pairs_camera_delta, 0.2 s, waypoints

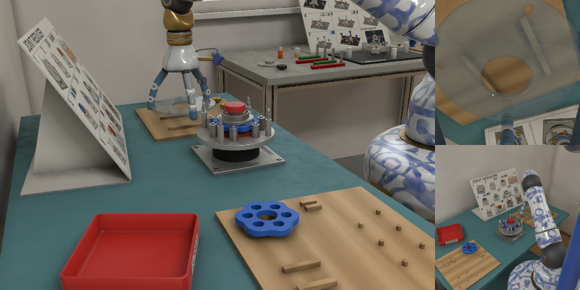R -83 -95 1124, 3 94 35, -65 28 -70, 142, tips 0 -84 144, 72 40 146, -72 41 145. Base. Camera 361, -3 -93 -36

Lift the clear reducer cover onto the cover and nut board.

position x=-1 y=+29 z=+13 rotation rx=+0.4 ry=+0.5 rz=+0.7 grip=-7 thumb thumb_x=+1 thumb_y=+20 thumb_z=+6 index index_x=-28 index_y=-18 index_z=+7 middle middle_x=+26 middle_y=-16 middle_z=+7 | base forward=+0 left=+0 turn_left=+0.0
